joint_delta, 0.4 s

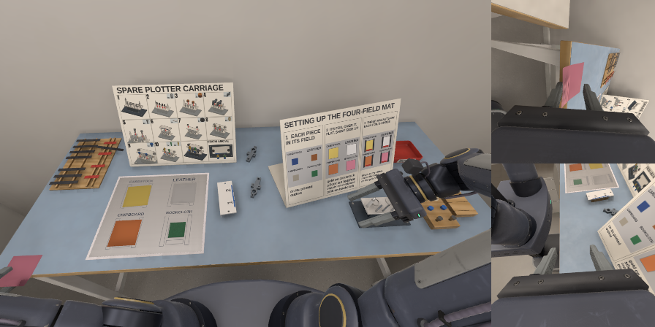R joints 14 7 -30 110 22 85 39, 294 -305 170, -1 73 -68, 100 0 -1, 65. L joints 80 33 -19 97 76 71 -57, 216 629 20, 82 0 -58, 58 0 82, 40. Torso joints 515. Base. Head -3 50. Camera 48 -4 664, 64 -3 -77, -5 -100 0

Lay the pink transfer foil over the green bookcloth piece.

L500499500500499501501466 B500500500
